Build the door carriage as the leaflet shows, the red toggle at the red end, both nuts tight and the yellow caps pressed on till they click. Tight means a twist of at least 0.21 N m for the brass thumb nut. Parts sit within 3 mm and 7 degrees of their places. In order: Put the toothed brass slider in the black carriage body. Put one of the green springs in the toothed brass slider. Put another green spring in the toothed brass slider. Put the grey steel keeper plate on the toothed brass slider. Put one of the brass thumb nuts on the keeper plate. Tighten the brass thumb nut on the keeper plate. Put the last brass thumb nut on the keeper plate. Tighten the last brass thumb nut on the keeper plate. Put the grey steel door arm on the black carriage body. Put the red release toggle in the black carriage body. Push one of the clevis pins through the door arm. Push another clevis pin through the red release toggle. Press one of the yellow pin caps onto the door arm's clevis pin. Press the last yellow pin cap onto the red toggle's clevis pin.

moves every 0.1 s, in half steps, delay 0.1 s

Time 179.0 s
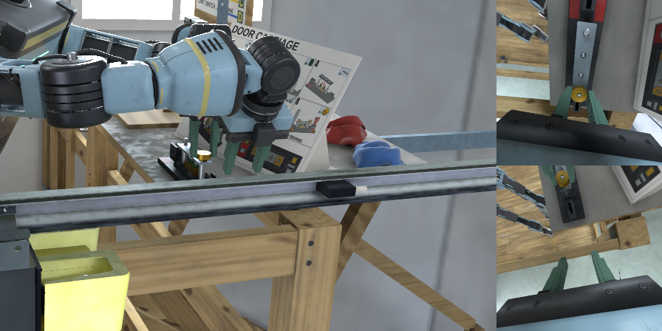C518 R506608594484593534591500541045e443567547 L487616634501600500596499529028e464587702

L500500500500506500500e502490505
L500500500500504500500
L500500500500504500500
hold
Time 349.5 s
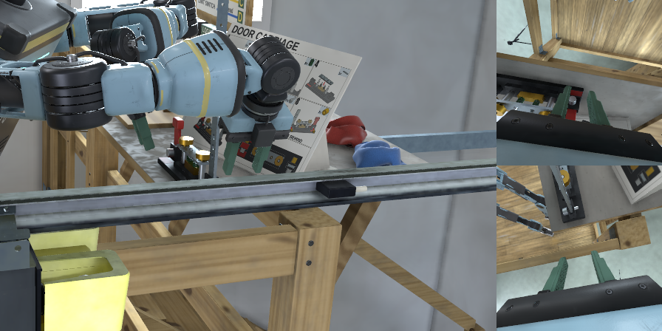C518 R506608594484593534591500541045e443567547 L456619664530595510468500595032e462563734

L480466544495526520500
L487476555497528520500
L495488564500530519500e466510584
L500494568500530517500e461512586
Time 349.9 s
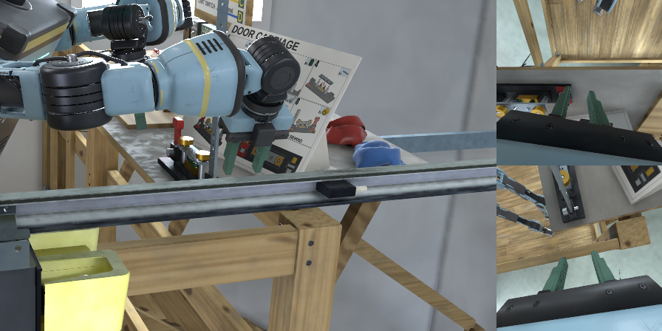C518 R506608594484593535591500541045e443567547 L453613673518598504484499599032e458564747

L499496570500530517500
L500496572500530517500
L501494575501530515500
L502498579500532511500
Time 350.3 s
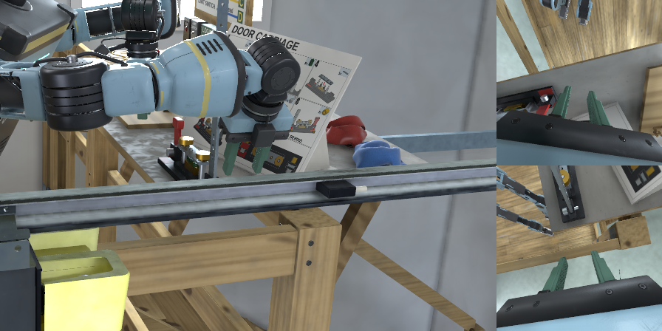C518 R506608594484593534591500541045e443567546 L453612688506600500507499600032e449567764

L504498584502532507500
L507498589501532503500
L511500591502532501500
L510502593502534501500e420510559
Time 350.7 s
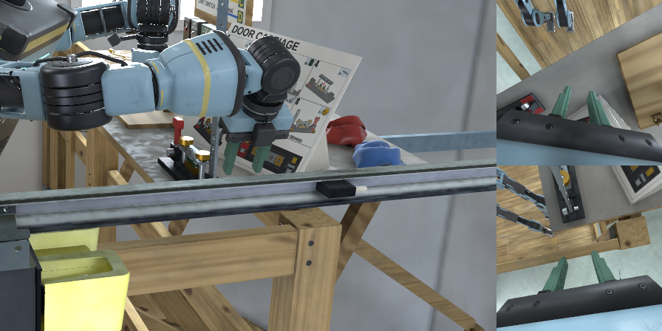C518 R506608594484593534591500541045e443567547 L454611706501600500530500595032e435571780

L509502594502534501500e416504553
L509500594500534500500e416508545
L510500593500534500500
L507502594502532501500
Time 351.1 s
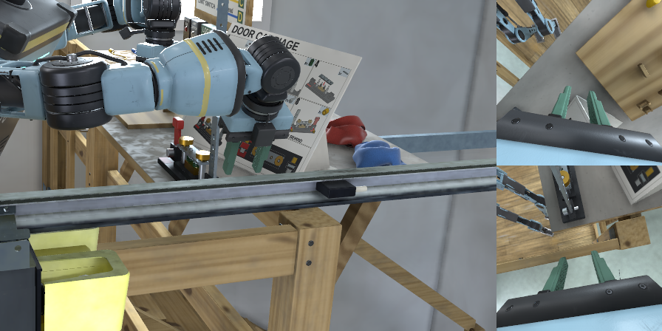C518 R506608594484593535591500541045e443567547 L455612726500600500553500585032e417573791

L505502595506532502500
L495504587511530506500
L487506578514526509500
L480506574519522511500
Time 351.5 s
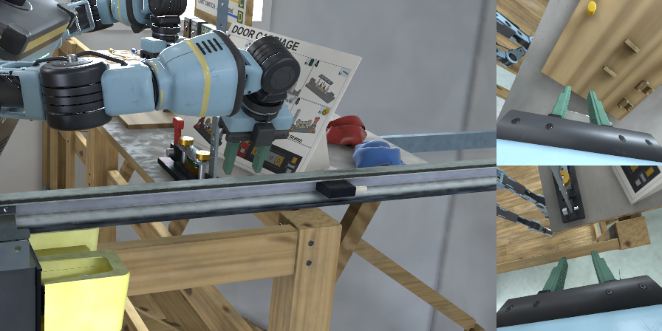C518 R506608594484593534591500541045e443567547 L455612748497600504573499568032e401576797

L476508568523520512500
L482506547516514510500
L491502525509508505500
L495500513505504504500
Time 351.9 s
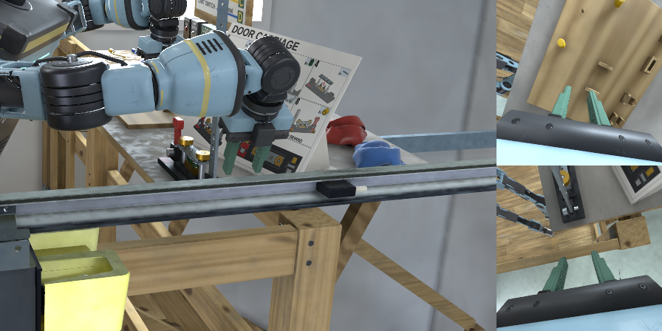C518 R506608594484593534591500541045e443567547 L451614760491598516581497559032e397576797

L497500509506504502500
L496502511506504502500
L496502511
L496502511503502503500
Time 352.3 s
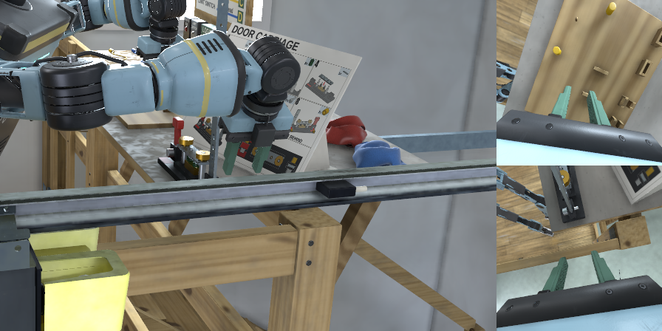C518 R506608594484593534591500541045e443567547 L451614762490597521583497556032e397576798

L496500511505504504500
L496502511
L495502513504504501500
L495502513504504501500
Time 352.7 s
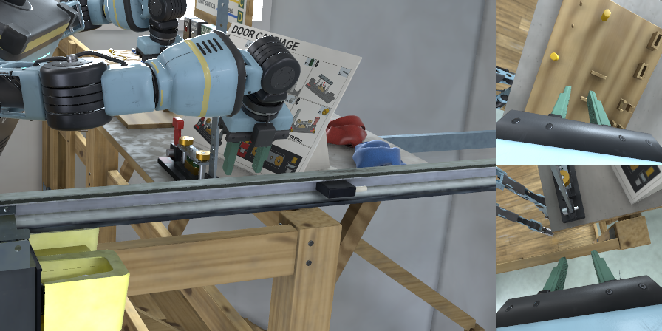C518 R506608594484593534591500541045e443567547 L450614765488597523584497554032e396576798

L495502513506504502500
L494502517505504504500e496498501
L493502519507506505500e491498501
L493502521507506505500e489496502
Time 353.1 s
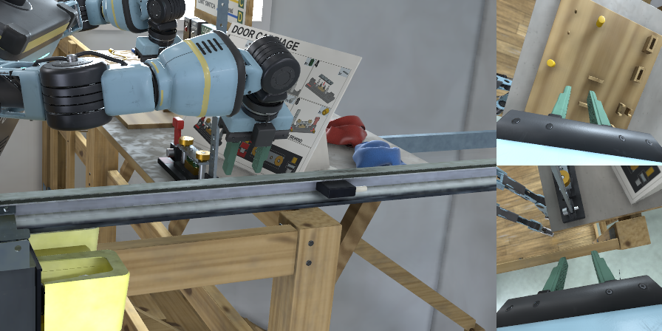C518 R506608594484593534591500541045e443567547 L448615768487595527586497551032e394576798

Re498498499 L494502523509506505500e489478500
L494500523509506505500
L493502527511510506500
L489502543516514510500
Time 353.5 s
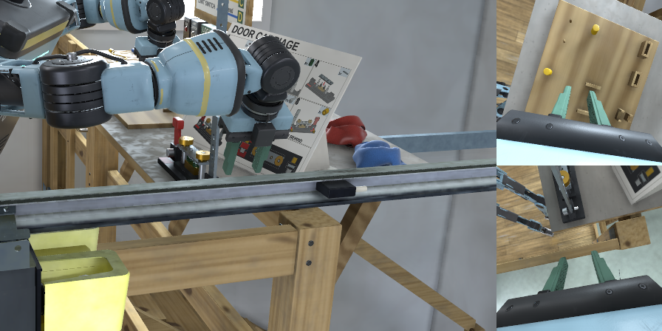C518 R506608594484593534591500541045e443567547 L447615772486594531588497548032e392574798

L480504563523520514500
L476506570527522514500e467450497
L477506564528520512500e470442494
L479506554528518512500e482448491
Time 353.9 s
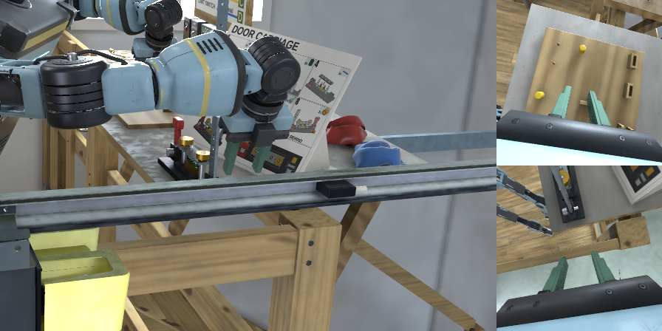C518 R506608594484593534591500541045e443567547 L443616784483586548593499536032e386564798

L480508546529514508500e488452492
L477512541532514507500e495454490
L477512541532514507500e503454486
L478512539532512507500e509456486
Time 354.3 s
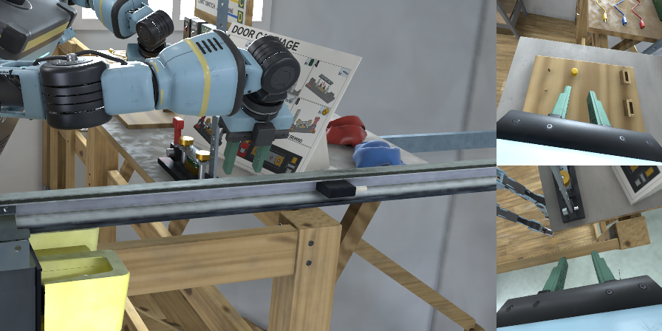C518 R506608594484593534591500541045e443567547 L439618793484574566597498526032e385557796

L479510537532512507500e518458485
L481508536530512506500e522462485
L485506531525512507500e521472488
L488504523520508505500e515488495
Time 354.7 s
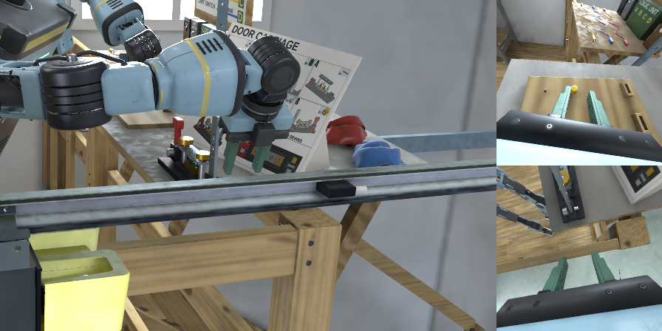C518 R506608594484593534591500541045e443567547 L434620802487556582599499516032e388548793

L490502516514506503500e509498499
L493502508508504501500
hold
hold
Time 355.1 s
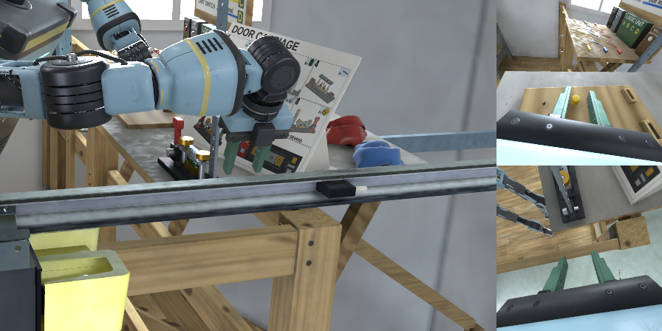C518 R506608594484593534591500541045e443567547 L432621805491546588599499511032e390546792

hold
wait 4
L499502502500500500495
L499506504
L498508506
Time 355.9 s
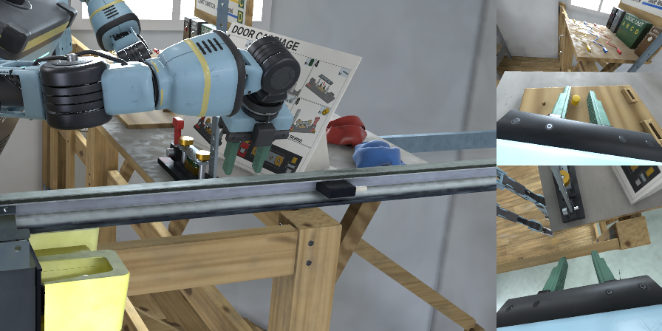C518 R506608594484593534591500541045e443567547 L432621806491546588599499511027e390546792

L498510506
L498510506
L499512504
L499512504
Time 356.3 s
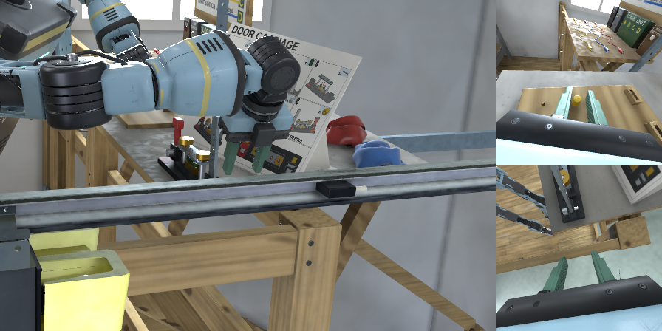C518 R506608594484593534591500541045e443567547 L432623807490546588599499511027e391547792

L499512504
L499510502
L498510499
L500508500
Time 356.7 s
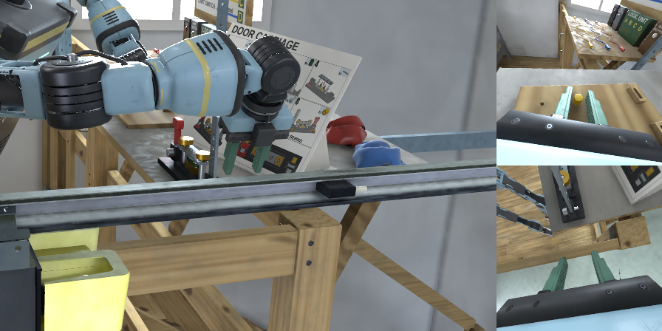C518 R506608594484593534591500541045e443567547 L431626807491546588599499511027e391549793

hold
hold
L500500500
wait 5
L499500497
L499498496502500501473
hold
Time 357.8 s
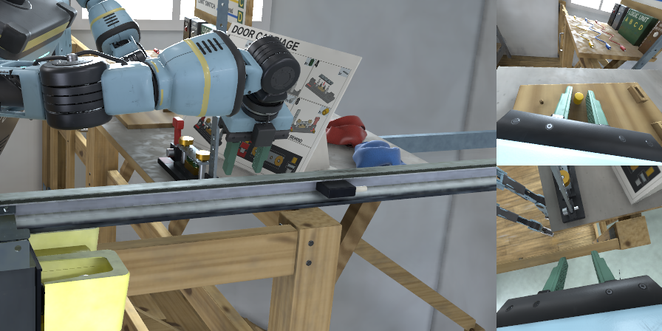C518 R506608594484593534591500541045e443567547 L431627807491546588599499511027e392550793

hold
L500500500
hold
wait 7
Le490510505
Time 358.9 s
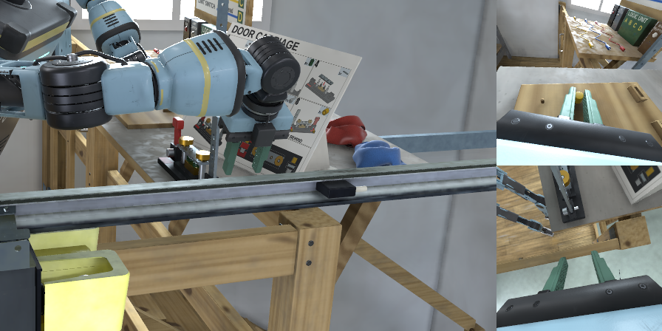C518 R506608594484593534591500541045e443567547 L431626807490545589599500511015e392550794

Le485518507
Le484520509
L501494498498500499500
L503480499
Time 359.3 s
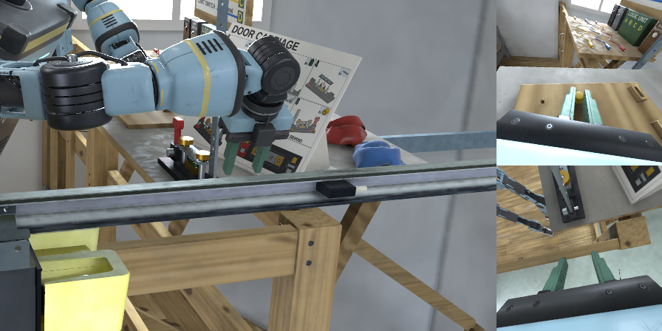C518 R506608594484593534591500541045e443567547 L431626807490545589599500511015e389553795

L505468493494500500500e481478493
L507462486487500500500
L510468476479500499500
L518480468472502496500
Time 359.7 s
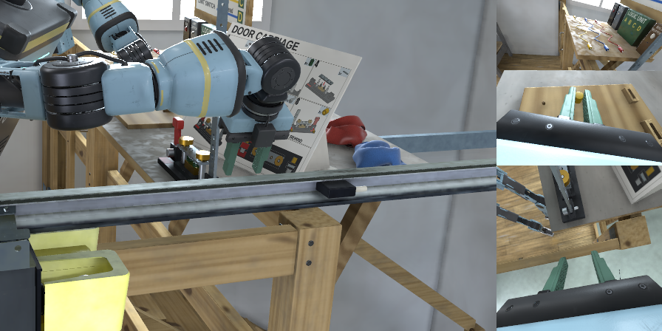C518 R506608594484593534591500541045e443567547 L432620805491550586599500511015e386549794

L521488463467502497500
L522492461465502498500
L523492459465502496500
L523492459465502496500
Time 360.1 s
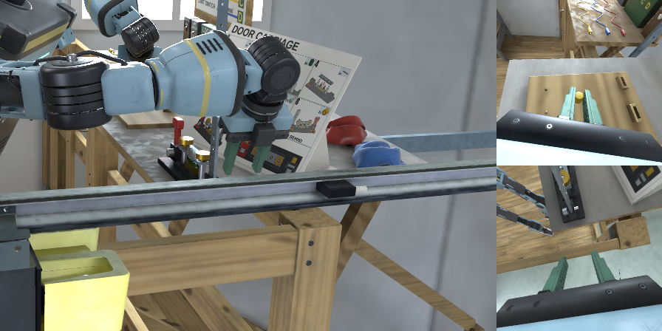C518 R506608594484593534591500541045e443567547 L437617796493571570600501509015e380546793

L523492457463502498500
L527494454463502498500
L526494443465504498500
L525494428466506499500
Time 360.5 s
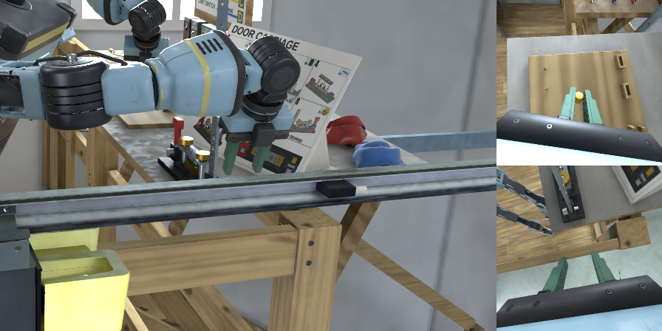C518 R506608594484593534591500541045e443567547 L442615788495585552600500508015e378548793

L524492413466508499500e524544515
L522492406466510499500e535556516
L522492402466512501500
L521490399466512501500
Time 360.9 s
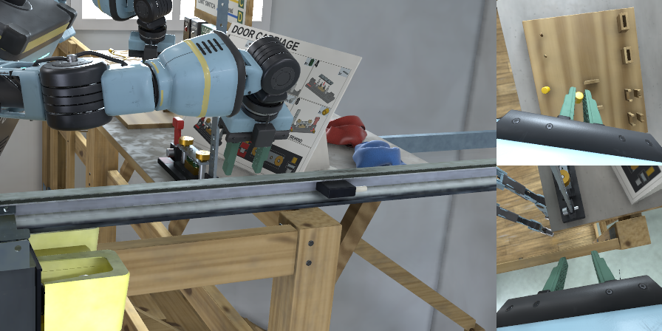C518 R506608594484593534591500541045e443567547 L447614770499596529600501502015e383557796

L520490401468512501500
L519488403470514500500e592634492
L520490405475514500500e592604479
L525488405481518500500e596560468
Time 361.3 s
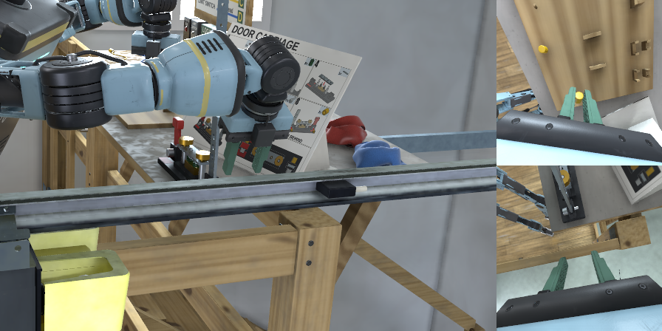C518 R506608594484593534591500541045e443567547 L451611749500600505600500492015e399580797

L526486403484524498500e591530464
L526484403486526497500e589512459
L526484403486526497500e579498462
L525482405487526495500e574484458
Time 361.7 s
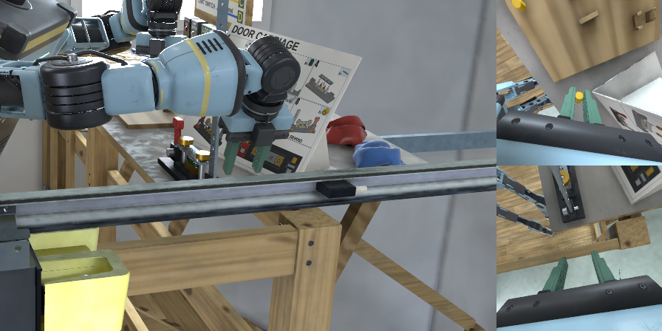C518 R506608594484593534591500541045e443567547 L457608726501600492596497474015e423588787

L525480405487526495500e568474458
L525480405488526498500e564464457
L529482406488526498500e561464452
L534486408486526497500e560482445
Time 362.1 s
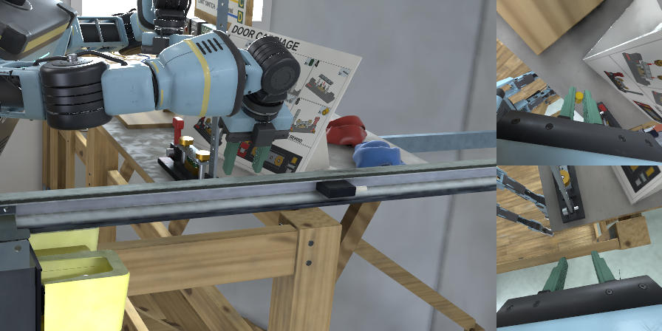C518 R506608594484593534591500541045e443567547 L462604708501599484590492458015e435584780

L542490411486528497500e560500436
L549492413487530500500e561508428
L553496417489530500500e555506428
L552496419489528500500
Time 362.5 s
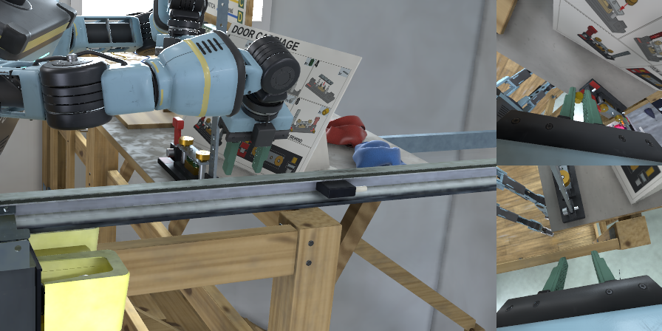C518 R506608594484593534591500541045e443567547 L471601689497597476580487441015e448582767

L549494420489528500500
L549496420489528500500
L548500417489528500500
L546508417489526500500
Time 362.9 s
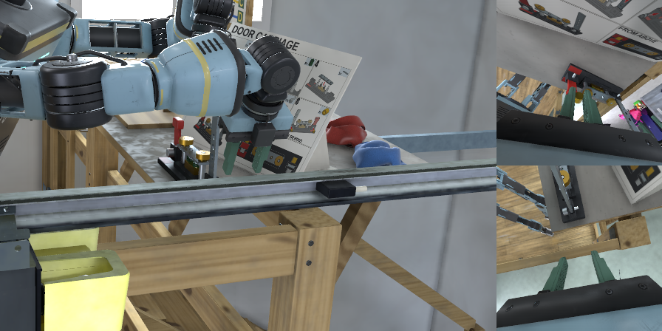C518 R506608594484593534591500541045e443567547 L483600669489594469563483425015e460583746

L544516418490522503500
L542524422492518506500
L542530423493516508500
L540534421495514509500
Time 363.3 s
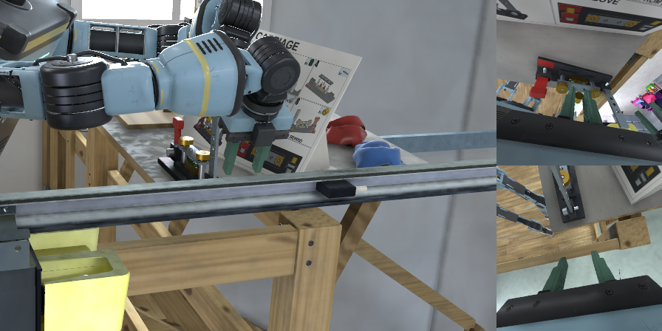C518 R506608594484593534591500541045e443567547 L491603654482592466552480417015e464583732

L537534420495514507500
L535536425495512507500
L533540431495510507500
L525546447498508506500
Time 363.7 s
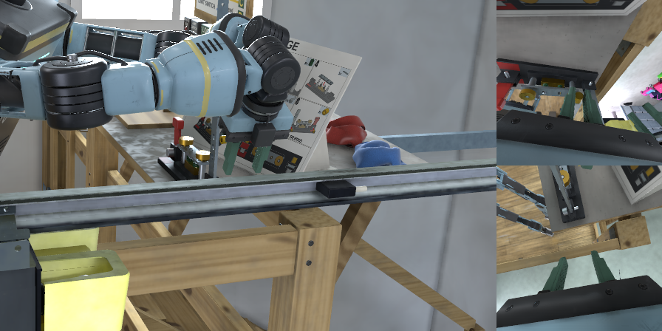C518 R506608594484593534591500541045e443567547 L499610637472589465544480412015e465583710

L517548464501504503500
L510544478504502501500
L505534485
L503518492
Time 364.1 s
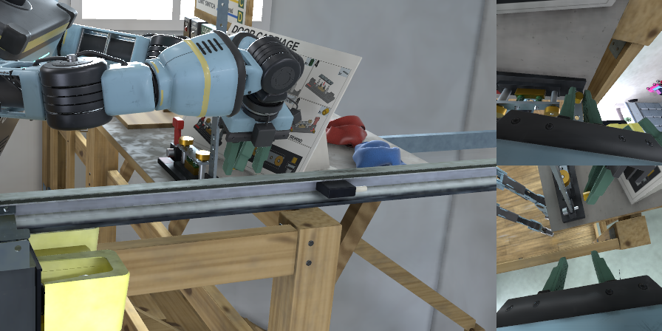C518 R506608594484593534591500541045e443567547 L503620628467588467541482411015e463583695

hold
hold
hold
hold
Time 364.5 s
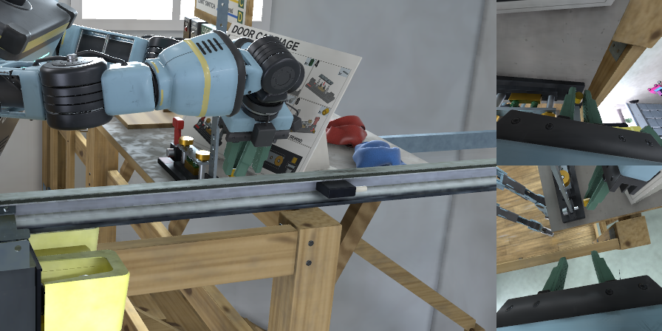C518 R506608594484593534591500541045e443567547 L503622627467589467541482410015e463584693

hold
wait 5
Re497478501
Re495464502
Re496460505 L500500500
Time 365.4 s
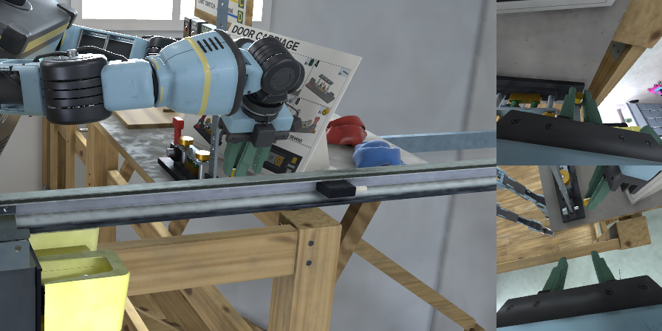C518 R506608594484593534591500541045e443566547 L504622627467589467541482410015e463584693

Re495464507 Le501498498
Re497464509
Re495468509
Re494466511
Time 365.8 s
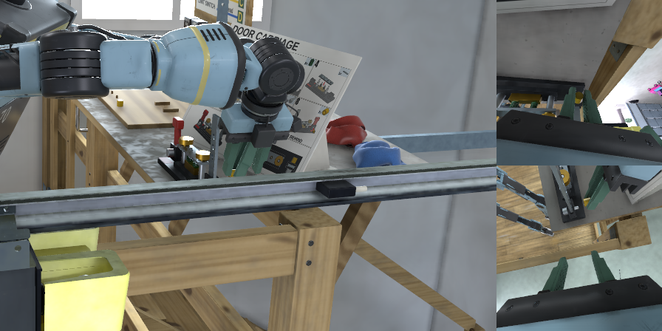C518 R506608594484593534591500541045e442556549 L504622627467589467541482410015e462583693

Re495468513
Re497466516
Re496468518
Re498474516
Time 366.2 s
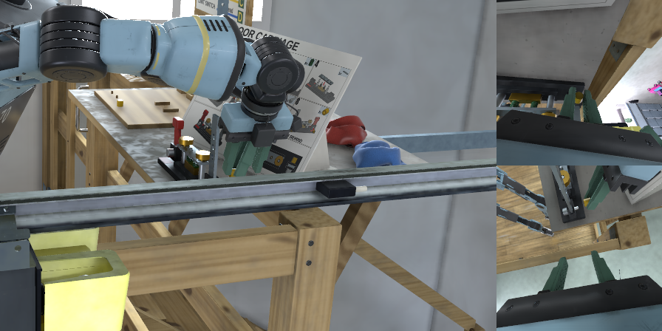C518 R506608594484593534591500541045e441551551 L504622627467589467541482410015e463583693

hold
hold
hold
R489506507506504502460
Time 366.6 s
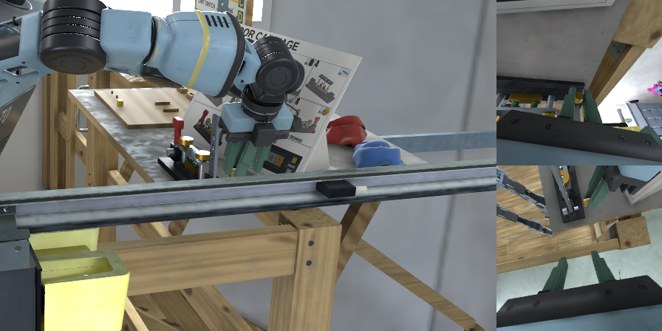C518 R506608594484593534591500541045e441547553 L504622627467589467541482410015e463583693

R478512515511508504460e488514468
R464520523519512507462e482524454
R456526529523514506500
R452528534527516507500
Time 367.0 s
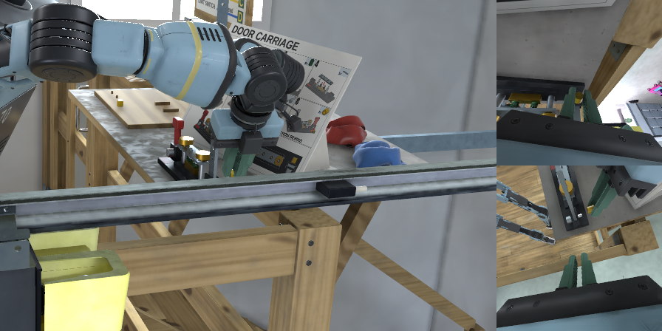C518 R500611598484588545594500535002e439550547 L504622627467589467541482410015e463583693

R451526536528516510500
R455526533526514509500
R462524529523514508500
R471516522517510506500
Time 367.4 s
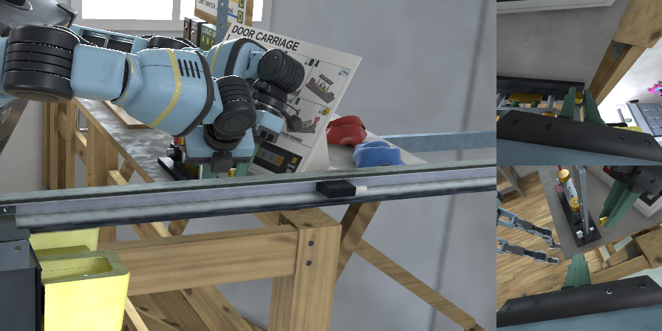C518 R490617605485577562597499524000e433556537 L504622627467589467541482410015e463583693

R478512514511506504500
R487504506506504502500
R495502502
hold
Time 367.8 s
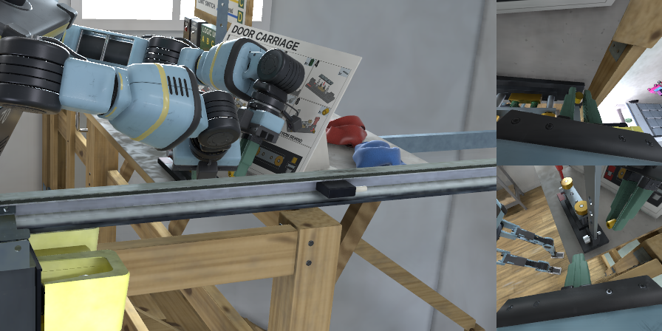C518 R486619608486572568598501520000e430559532 L504622627467589467541482410015e463583693

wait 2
R498508512504502499500e500500500
R493516525511506500500
R490524535515508501500
R489528538516508503500
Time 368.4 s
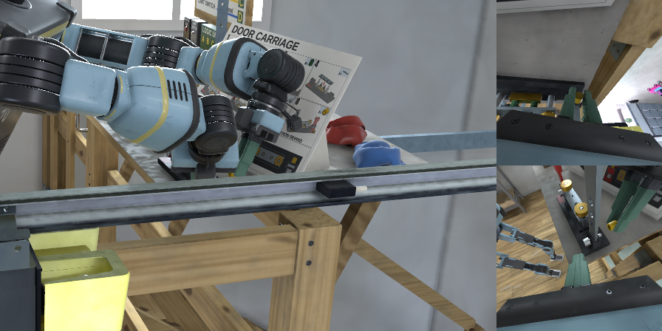C518 R485621611488568572599500517000e430561532 L504622627467589467541482410015e462583693

R489524537514508503500
R491518526510506501500
R495508513506504500500
R499502504
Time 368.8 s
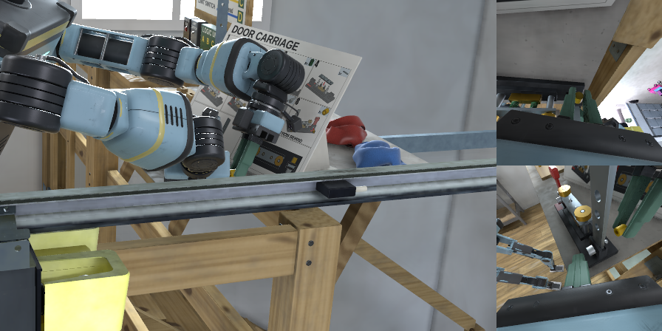C518 R483626618490562578599500512000e431566531 L504622627467589467541482410015e462583693

hold
hold
hold
R501500503
R503502503
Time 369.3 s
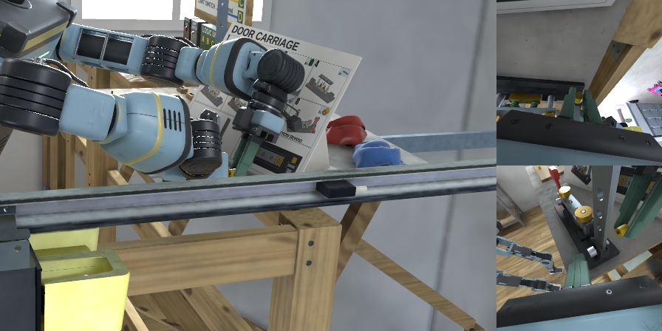C518 R483626618491561579599500511000e430566531 L504622627467589467541482410015e462583693

R505502504
R503500503
R503500503
hold
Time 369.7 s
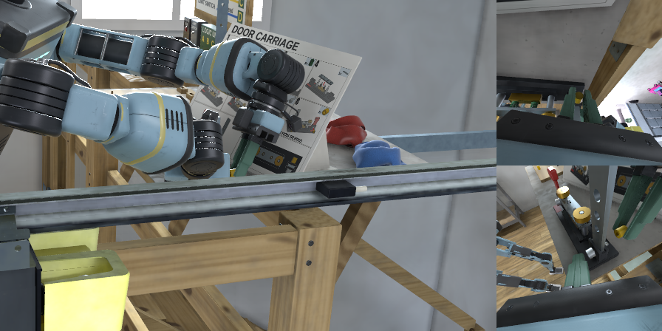C518 R484626619491561579599500512000e431566532 L504622627467589467541482410015e462583693

R502500501
R502498501
hold
R502500501
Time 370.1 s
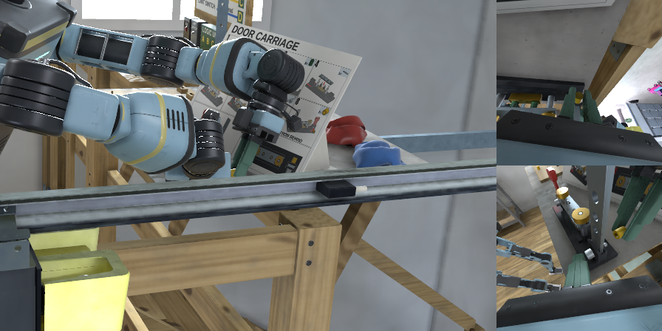C518 R484626619491561579599500512000e432566532 L504622627467589467541482410015e462583693

hold
hold
R502500501
hold
R503500499
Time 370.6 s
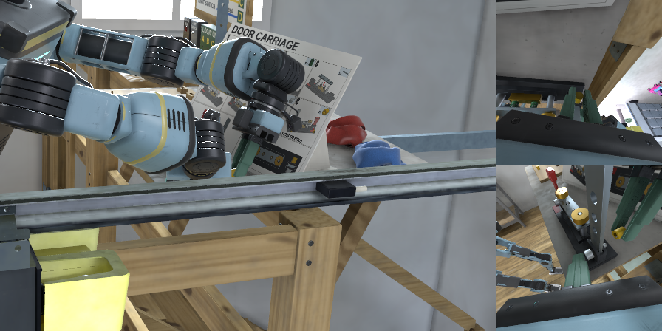C518 R485626619491561579599500511000e432567532 L504622627467589467541482410015e462583693

R503500499
R504500501
hold
R504500501
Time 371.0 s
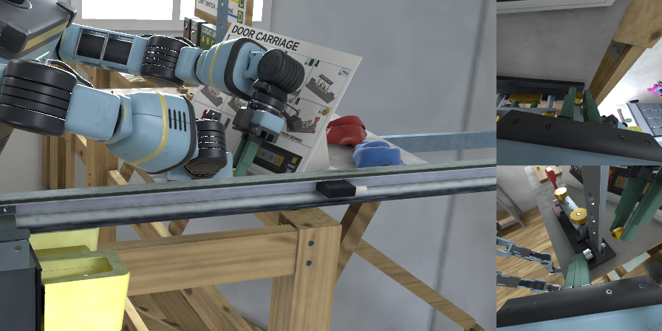C518 R485626619491561579599500512000e432567532 L503622627467589467541482410015e462583693

hold
hold
R504500501
hold
R500500500
